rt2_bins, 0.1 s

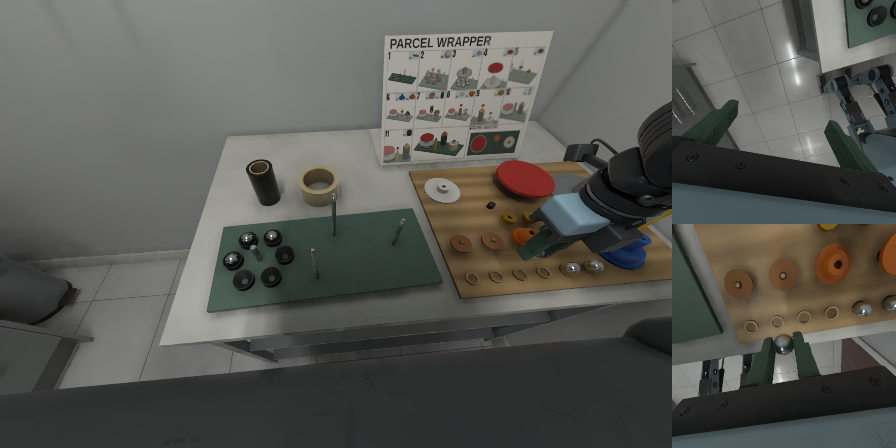R 360 -352 107, 1 0 -100, 6 -100 0, 24. L 304 408 260, 0 0 -100, -48 -88 0, 110. Base. Head -5 54. Camera 207 -6 436, 58 -5 -81, -8 -100 0

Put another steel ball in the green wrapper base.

0 129 145 133 128 129 131 211 128 128 128 128 128 128 0 128 128 128 128 128
